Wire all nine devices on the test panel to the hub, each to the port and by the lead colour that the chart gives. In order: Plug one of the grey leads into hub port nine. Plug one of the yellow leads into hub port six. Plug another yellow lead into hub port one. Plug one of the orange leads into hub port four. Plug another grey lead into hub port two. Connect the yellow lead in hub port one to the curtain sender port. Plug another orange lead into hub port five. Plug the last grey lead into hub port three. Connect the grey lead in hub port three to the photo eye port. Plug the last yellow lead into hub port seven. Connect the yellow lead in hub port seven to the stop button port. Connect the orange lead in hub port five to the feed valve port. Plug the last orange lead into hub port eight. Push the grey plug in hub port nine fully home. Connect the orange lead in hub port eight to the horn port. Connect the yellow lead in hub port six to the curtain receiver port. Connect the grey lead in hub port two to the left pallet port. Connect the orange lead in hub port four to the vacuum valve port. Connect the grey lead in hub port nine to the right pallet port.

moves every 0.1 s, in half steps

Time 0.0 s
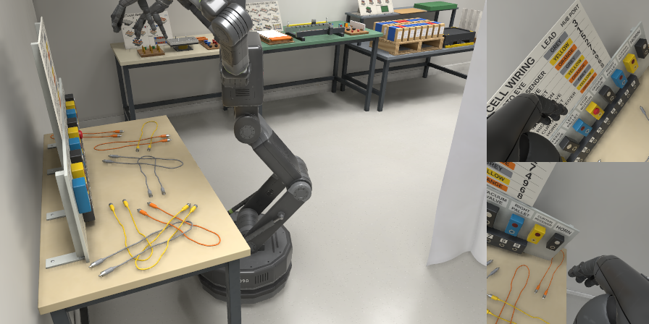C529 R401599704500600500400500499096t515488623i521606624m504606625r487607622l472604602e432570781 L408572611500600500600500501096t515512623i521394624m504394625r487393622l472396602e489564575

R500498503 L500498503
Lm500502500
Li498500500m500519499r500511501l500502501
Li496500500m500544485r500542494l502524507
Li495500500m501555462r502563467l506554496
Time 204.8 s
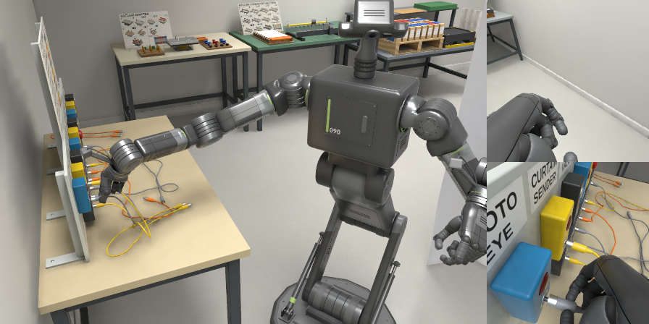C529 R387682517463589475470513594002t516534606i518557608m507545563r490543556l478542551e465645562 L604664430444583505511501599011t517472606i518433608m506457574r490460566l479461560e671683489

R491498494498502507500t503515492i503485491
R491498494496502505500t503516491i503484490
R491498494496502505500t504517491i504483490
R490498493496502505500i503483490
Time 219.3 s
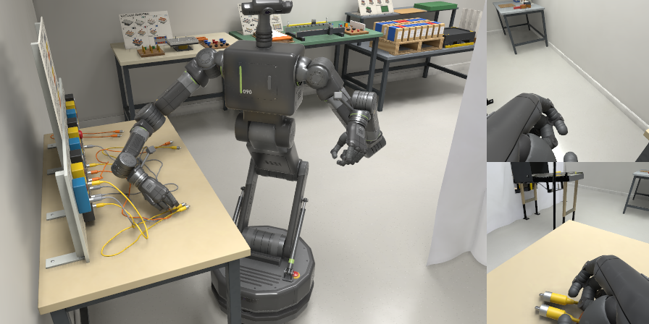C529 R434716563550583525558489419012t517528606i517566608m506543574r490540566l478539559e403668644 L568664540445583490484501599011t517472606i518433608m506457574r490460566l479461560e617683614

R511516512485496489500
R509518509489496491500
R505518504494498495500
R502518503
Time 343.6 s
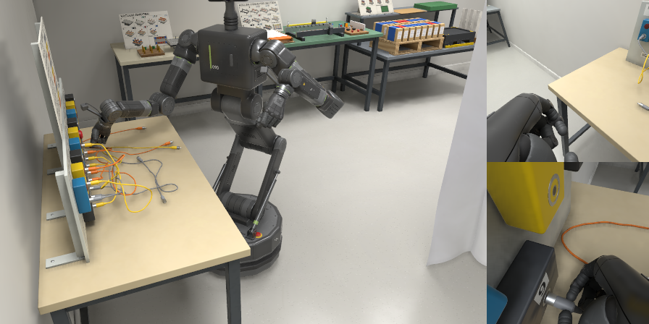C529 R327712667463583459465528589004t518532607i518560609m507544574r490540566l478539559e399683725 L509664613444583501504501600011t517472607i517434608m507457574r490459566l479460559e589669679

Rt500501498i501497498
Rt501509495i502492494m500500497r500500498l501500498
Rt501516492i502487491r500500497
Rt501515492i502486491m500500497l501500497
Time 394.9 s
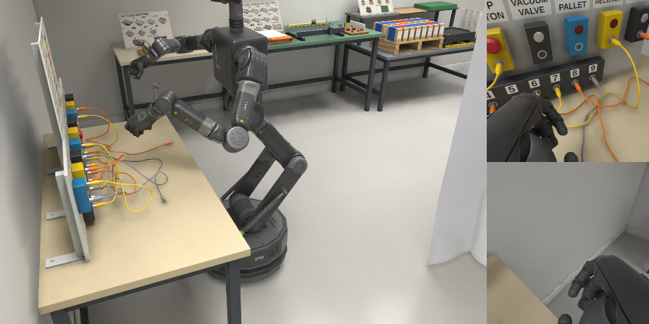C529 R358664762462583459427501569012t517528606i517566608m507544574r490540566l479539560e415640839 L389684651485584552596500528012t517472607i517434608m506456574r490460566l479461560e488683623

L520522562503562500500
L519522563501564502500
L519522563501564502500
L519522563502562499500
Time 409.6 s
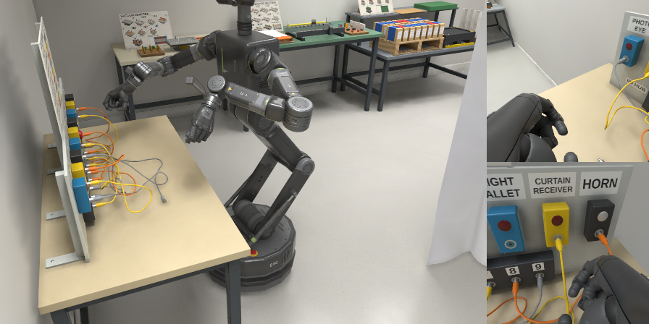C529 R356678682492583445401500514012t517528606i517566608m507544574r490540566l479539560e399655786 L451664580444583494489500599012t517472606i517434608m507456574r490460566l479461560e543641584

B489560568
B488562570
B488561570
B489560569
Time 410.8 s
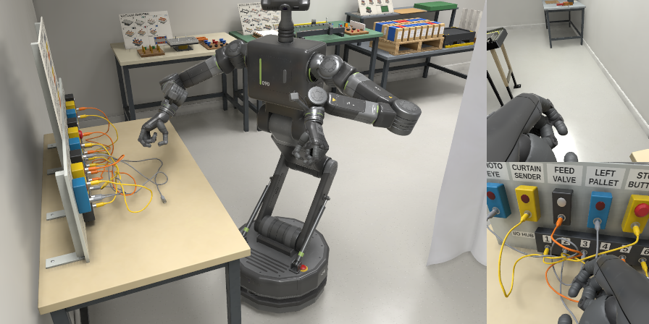C529 R414678597513583446403500476012t517528606i517566608m507544574r490540566l479539560e417655706 L540664539450583473453501588012t517472606i517434608m507456574r490460566l479461560e628642577

hold
hold
hold
hold
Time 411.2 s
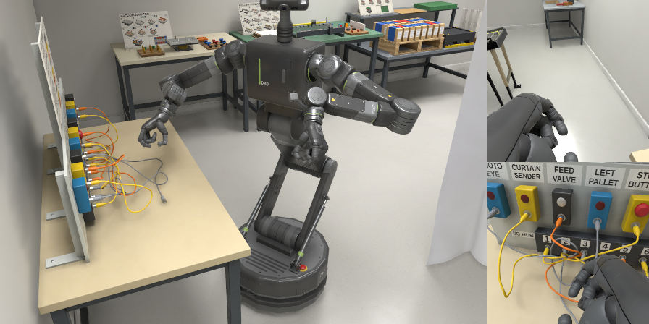C529 R414678597514583446403500476012t517528606i517566608m507544574r490540566l479539560e417655706 L540664539450583473453500588012t517472606i517434608m507456574r490460566l479461560e629641577

hold
hold
R502514489
R507530472500498500500
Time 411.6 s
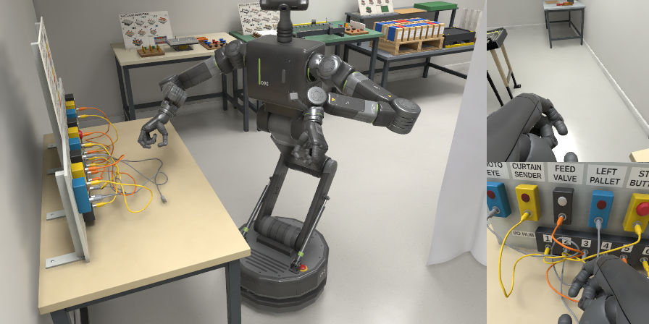C529 R415680596514583446403500476012t517528606i517566608m507544574r490540566l479539560e417655705 L540664539450583473453501588012t517472606i517434608m507456574r490460566l479461560e629641577

R513552453500494500500
R514568445500492500500
R510590456500490500500
R504602475498488501500e520532493
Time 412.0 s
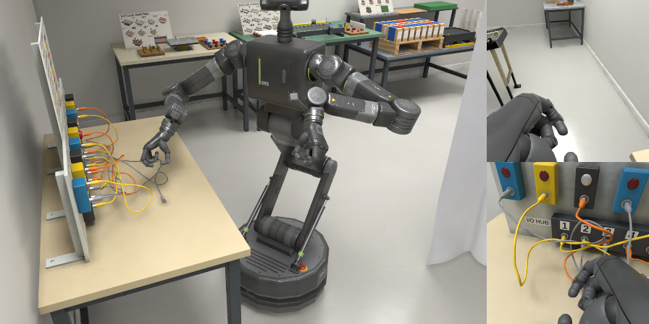C529 R417695586517583447405500469012t517528606i517566608m507544574r490540566l479539560e421662697 L540664539450583473453500588012t517472606i517434608m507456574r490460566l479461560e629641577

R501604492498490501500
R502592499497492500500
R503572498
R502546496500498500500
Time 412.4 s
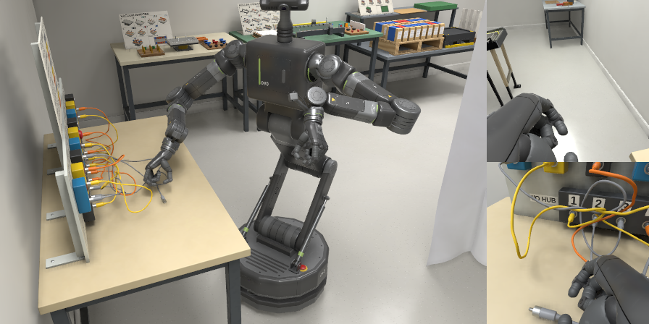C529 R418713584520583447406500465012t517528606i517566608m507544574r490540566l479539560e425668698 L540664539450583473453501588012t517472606i517434608m507456574r490460566l479461560e629641577

R500522497
hold
hold
R501498502
R502500499
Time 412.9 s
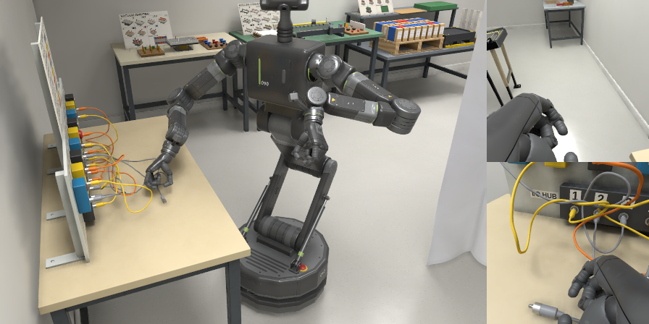C529 R418715584520583448407500464012t517528606i517566608m507544574r490540566l479539560e426670697 L540664539450583473453501588012t517472606i517434608m507456574r490460566l479461560e629641577

R505508489500498500500
R506516478500496500500
R508522474500494500500
R508526477
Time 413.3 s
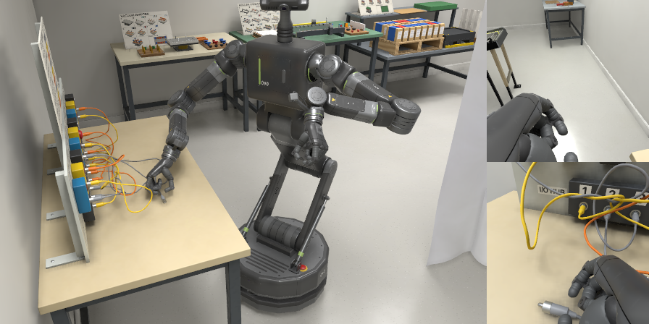C529 R419719580522583448408500462012t517528606i517566608m507544574r490540566l479539560e428671693 L540664539450583473453501588012t517472606i517434608m507456574r490460566l479461560e629641577

R505526486500496500500
R502524493e506504491
R500518500e502502496
R500512500e503502498
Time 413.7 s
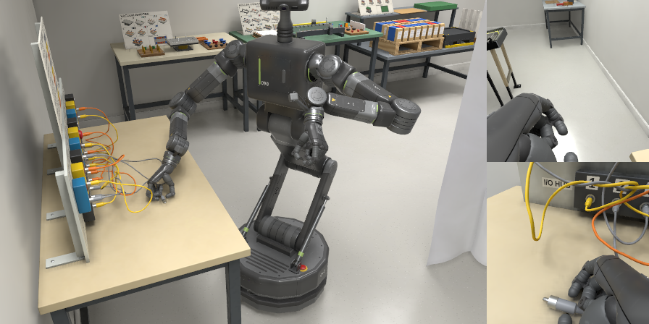C529 R420723578522583449408500460012t517528606i517566608m507544574r490540566l479539560e429672691 L540664539450583473453500588012t517472606i517434608m507456574r490460566l479461560e629641577

R500506503
hold
hold
Rt500502500i500497500
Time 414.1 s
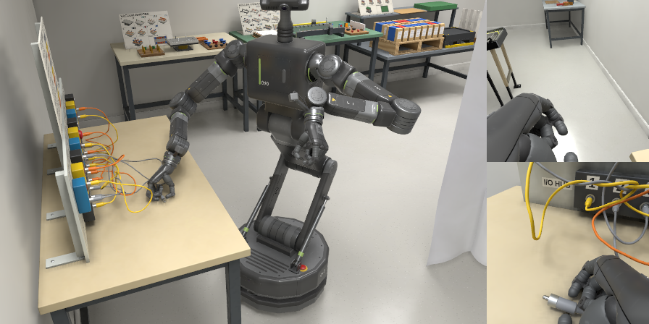C529 R420723578522583449408500460012t517528606i517566608m507544574r490540566l479539560e429672691 L540664539450583473453500588012t517472606i517434608m507456574r490460566l479461560e629641577

Rt500505500i500495500
hold
Ri500495500
Ri500495500
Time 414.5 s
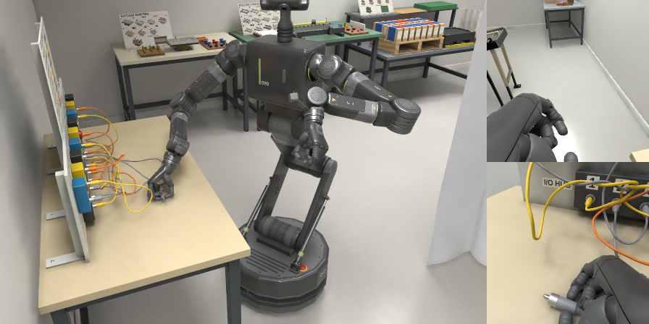C529 R420723578522583449408500460005t517532606i518560608m507544574r490540566l479539560e429672691 L540664539450583473453500588012t517472606i517434608m507456574r490460566l479461560e629641577

Rt500496500i500495500
Rt501501499i501497498
Rt501510496i502491495m500500498r500500497l500500498
Rt502517492i503487491m500500497
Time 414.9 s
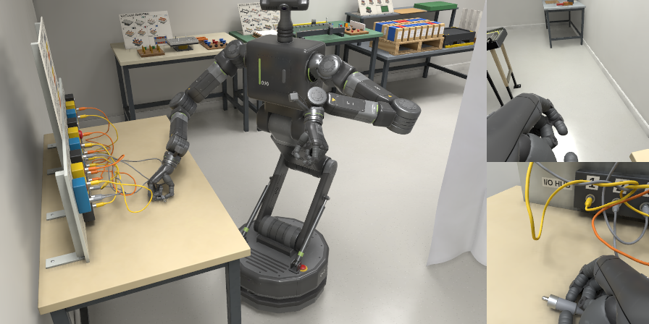C529 R420723578522583449408500460003t517533606i519557607m507544573r490541565l479539558e429672691 L540664539450583473453500588012t517472606i517434608m507456574r490460566l479461560e629641577

Rt502517491i503485491m500500497r500500497l501500497
Rm500500497r500500497
Rt502516492m500500497r500500497l501501498
Rm500500497r500500497l500500498
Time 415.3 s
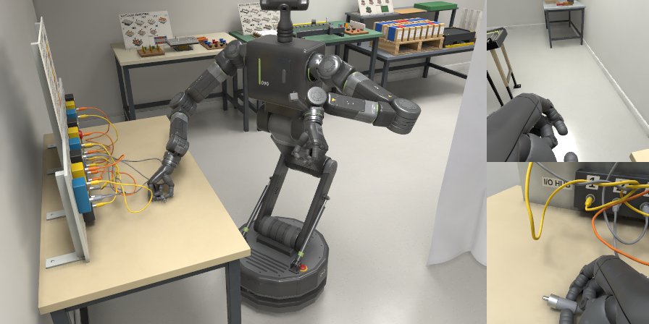C529 R420723578522583449408500460001t517534606i519557607m507544569r490540561l479540556e429672691 L540664539450583473453500588012t517472606i517434608m507456574r490460566l479461560e629641577

Rm500500497r500500497l500500498
hold
R502500503m500500497r500501497l500501498
R513486511
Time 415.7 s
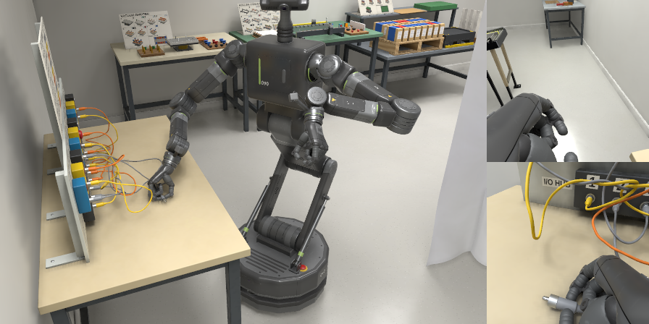C529 R420723578522583449408500460001t517534606i519557607m507544565r490541558l479540553e429672691 L540664539450583473453500588012t517472606i517434608m507456574r490460566l479461560e629641577

R524470522
R537454545500504500500t502514493i503486493m500501498r499501498l500501498
R547450567500508500500t502512494i503488494
R549452591500516500500t502513493i503487493r500501499e491498569
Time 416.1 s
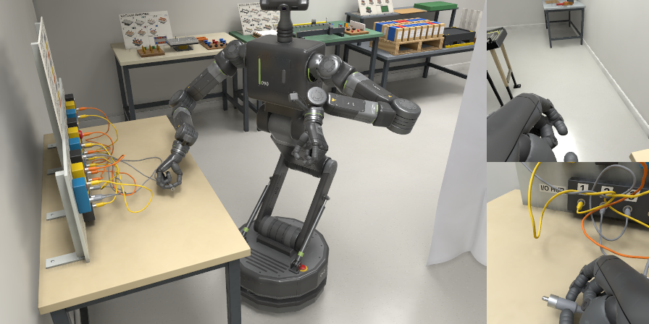C529 R428715589520583448407500464002t517534606i518557607m507545563r490542556l478542551e428672699 L540664539450583473453500588012t517472606i517434608m507456574r490460566l479461560e629641577

R538456603500522500500t502515491i503485491r500502499e493496572
R526464610503530500500t502516491e496496570
R511468613503538500500e501496566
R495468612503542500500e501492559
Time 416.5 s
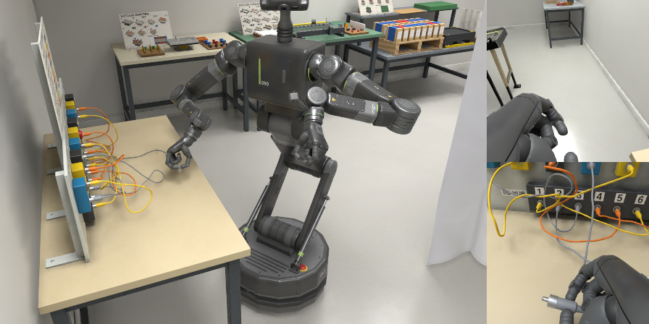C529 R432707611507584446401500487002t517534606i519557607m507545563r490543555l478542551e427672713 L540664539450583473453501588012t517472606i517434608m507456574r490460566l479461560e629641577

R481468610504544499500e500488554
R468466605504546499500e498482548
R457464598504548499500e492476543
R439464589504548499500
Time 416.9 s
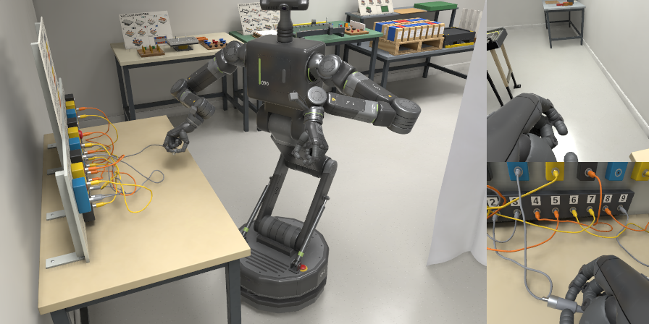C529 R424700632490585448402500519002t517534606i519557607m507545563r490543555l478542551e426668724 L540664539450582473453501588012t517472606i517434608m507456574r490460566l479461560e629641577

R422464577504546499500
R408466560504546499500
R401468545504546499500
R393468533504548499500e485482486
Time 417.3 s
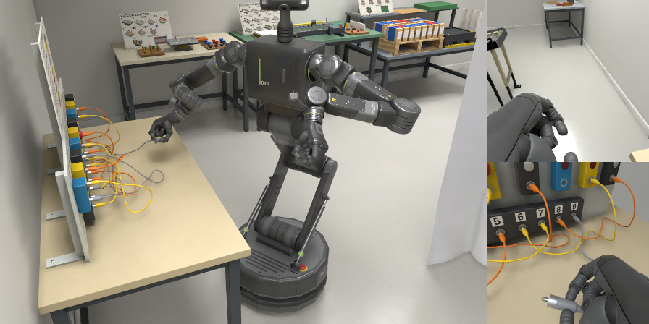C529 R405694644475586456413500549002t517534606i519557607m507545563r490543555l478542551e424663728 L540664539450583473453501588012t517472606i517434608m507456574r490460566l479461560e629641577

R392468525503546498500t503514492i502486491e484484475
R391468520503546498500t502510495i501490494m500500499e484490465
R394468521503546498500i501489494e485494459
R396462524503546498500t502513493i502488493e484490455
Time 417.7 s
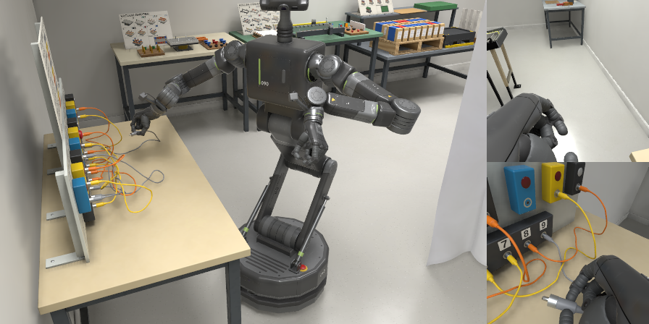C529 R382687649464588468434501575002t517534606i518557607m507545562r490543555l478542551e421660722 L540664539450583473453501588012t517472606i517434608m507456574r490460566l479461560e629641577

R400456529503544498500t502511494i502489494e483482456
R403454534502544499500t502513493i502488493e477464465
R404458538502540499500t503514492i503486492m500500501e473450470
R400470543502534499500t502513493i501487492e479456478
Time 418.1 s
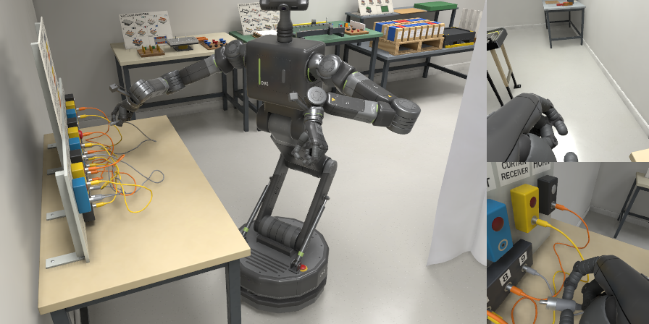C529 R361679656458589481459500591002t517534606i522557607m507545562r490543555l478542551e416653715 L540664539450583473453501588012t517472606i517434608m507456574r490460566l479461560e629641577

R399488541502526499500t503514492i498486491e487472475
R398512527500518500500t503516491i501485491
R404524511501510502500
R423522497501504502500
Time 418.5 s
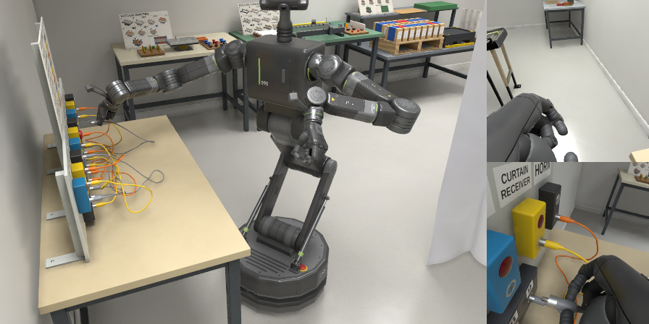C529 R340681661457590487470500596002t517534606i519557607m507545563r490543555l478542551e414649707 L540664539450583473453501588012t517472606i517434608m507456574r490460566l479461560e629641577

R449510488
R475500489
hold
Rt503514492i502487492
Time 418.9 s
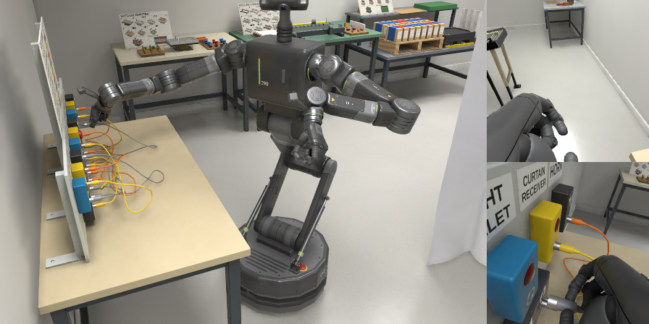C529 R335682659457589487470500595002t517534606i519557607m507545563r490543555l478542551e414648701 L540664539450583473453501588012t517472606i517434608m507456574r490460566l479461560e629641577

Rt503510495i501491495m500500499
Rt503507497i501493497
hold
R502500499
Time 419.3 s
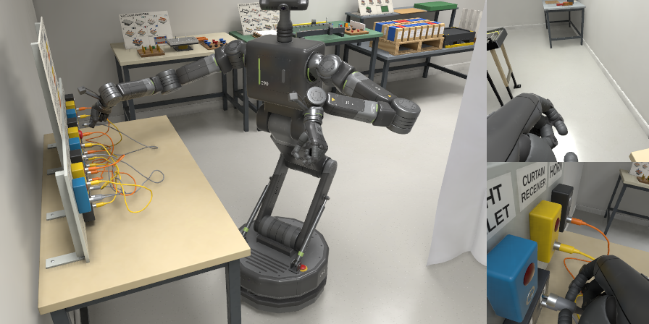C529 R335682659457589487470500595003t519534607i519558608m507545562r490543555l478542551e414648701 L540664539450583473453501588012t517472606i517434608m507456574r490460566l479461560e629641577

Rt501507496
hold
hold
R499496498502494496500
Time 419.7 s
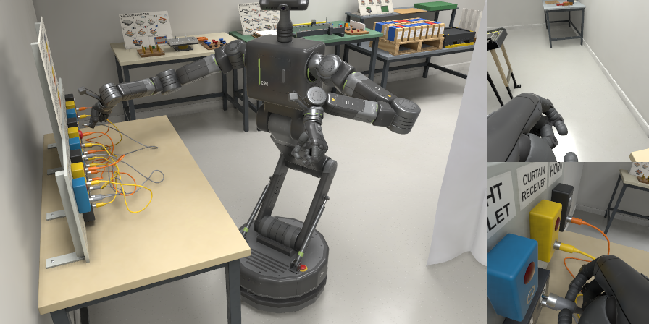C529 R335682659457589487470500595003t519534606i519558608m507545562r490543555l478542551e414648701 L540664539450583473453501588012t517472606i517434608m507456574r490460566l479461560e629641577

R493494498502490493500
R490492497501490492500
R489494495501492494500
R489496495
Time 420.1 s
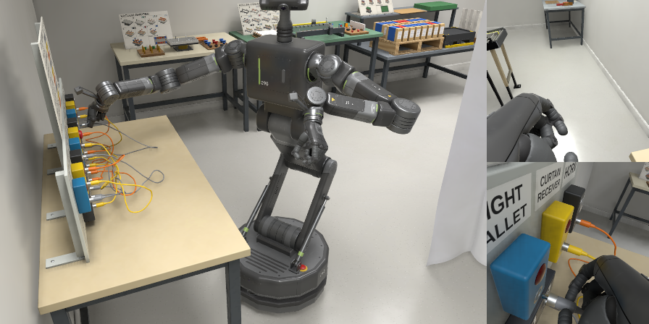C529 R333682658462591485464500593003t519534606i519558608m507545562r490543555l478542551e414647699 L540664539450583473453501588012t517472606i517434608m507456574r490460566l479461560e629641577

R490498497
R493498498
R494496499500502503500
R493496498499504506500
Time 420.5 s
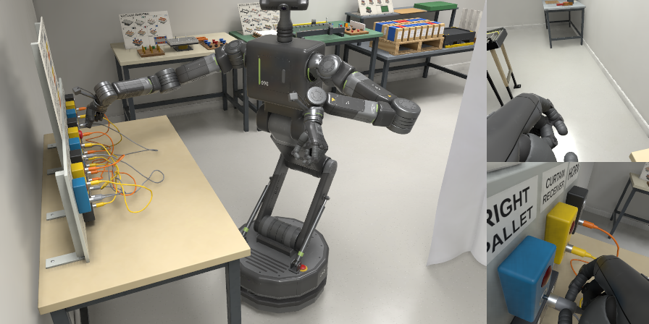C529 R332682657461591485464500593002t518534606i519558608m507545562r490543555l478542551e414646697 L540664539450583473453501588012t517472606i517434608m507456574r490460566l479461560e629641577

R493498498498506507500t500509496i501491495m500500501
R493498498498506507500t501510495i501489494
R493500498498506507500t502512494i502488493
R492500496498506507500t503514493i503487492
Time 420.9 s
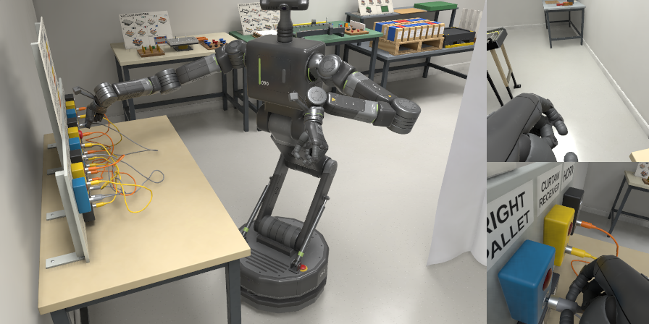C529 R331681657456589486468500595002t517534606i518557607m507545563r490543555l478542551e414646696 L540664539450583473453501588012t517472606i517434608m507456574r490460566l479461560e629641577

R492500496496504505500t503515492i503485491
R491498494496504505500t504516492
R491498494496504505500i503485491
R490498493498502504500
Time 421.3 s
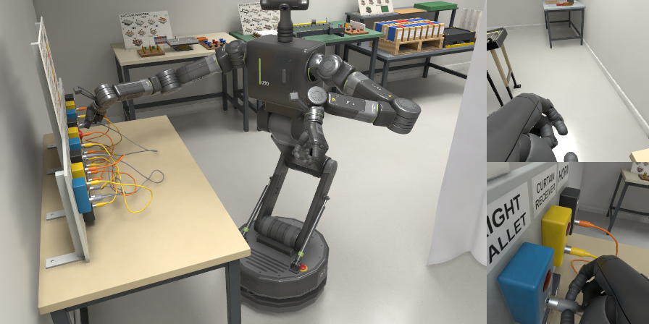C529 R330681657453587485471501596002t516534606i519557607m507545563r490543555l478542551e414647695 L540664539450582473453501588012t517472606i517434608m507456574r490460566l479461560e629641577

R488498494
hold
R492498496
hold
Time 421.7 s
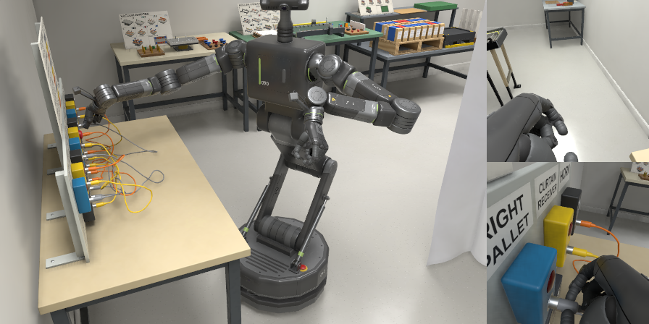C529 R330682656453587485471501596002t516534606i519557607m507545563r490543555l478542551e414646694 L540664539450582473453501588012t517472606i517434608m507456574r490460566l479461560e629641577

hold
hold
R498498497
R500498497
R504498499
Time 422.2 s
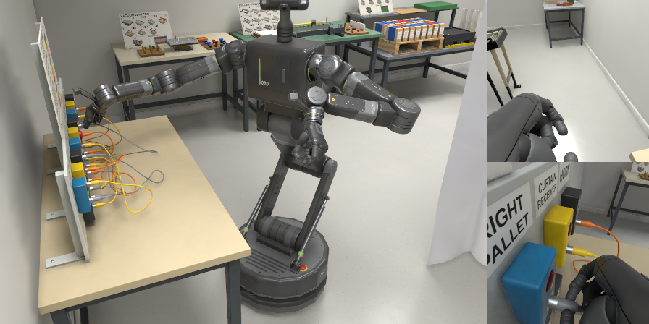C529 R330682656453587485471501596002t517534606i519557607m507545563r490543555l478542551e414647695 L540664539450583473453501588012t517472606i517434608m507456574r490460566l479461560e629641577

R506498501t504512494i502488493
Rt501504498i501496498
R502498499t499500500i500501500
R500496497t499499500i500501500
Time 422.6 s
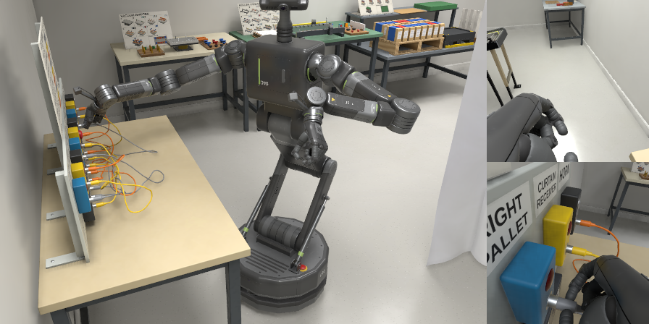C529 R330682656453587485471501596003t517534606i519559608m507545563r490543555l478542551e414647695 L540664539450583473453501588012t517472606i517434608m507456574r490460566l479461560e629641577

R502492499t499498500i499501500
R511476505t500497501i500501500
R527456510t500494501i500506499m500500502r500499501l500499501
R560444511500494500500t500496499i499506499m500499505r500499502e493496562
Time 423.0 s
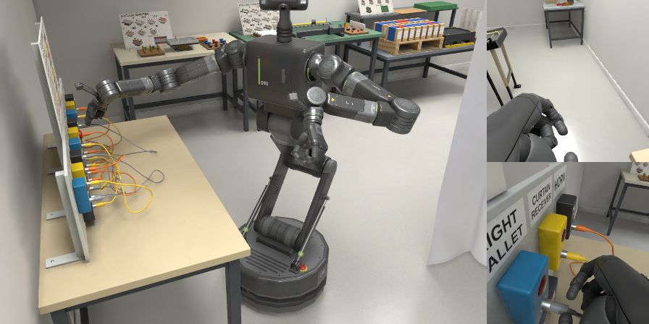C529 R334676657453587485471501596010t516529607i519564607m507545564r490543556l478541551e414646698 L540664539450583473453501588012t517472606i517434608m507456574r490460566l479461560e629641577

R592444507500484500500t501498499i499504500m500498507r500498506l501498505
R608456495500466503500m500499507r500499504l501499504
R612468480500450503500m499500506r500499506l501498504
R614478466498440501500r500499505l500500504
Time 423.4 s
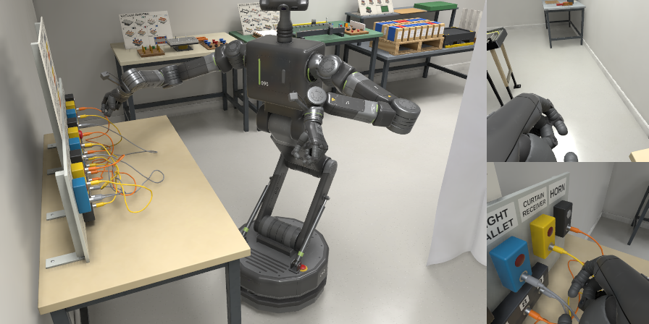C529 R356667654456586472446500584011t517528606i518566608m506543573r490541563l479539556e414647716 L540664539450583473453501588012t517472606i517434608m507456574r490460566l479461560e629641577

R612486460498440501500l500500504e508486569
R609490455497438502500m500500501l500500502
R610494454497438502500r500500501
R608496458496438501500
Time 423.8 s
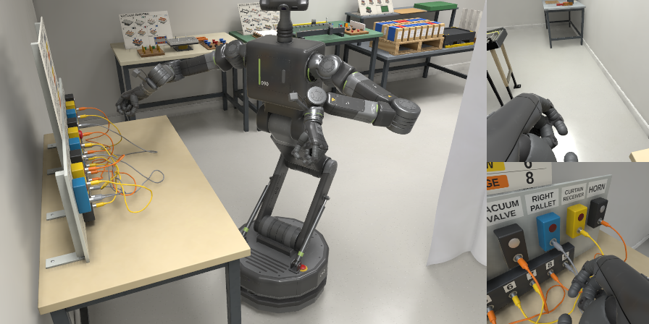C529 R379665645470584454416500554011t517528606i518566608m506543574r490540566l478539559e416645728 L540664539450583473453501588012t517472606i517434608m507456574r490460566l479461560e629641577

R608498461497440500500t500497500i500503500
R611496469497446500500t499491502i499508500
R605492478497458500500t498489501i498511500
R586490492497474500500t498491501
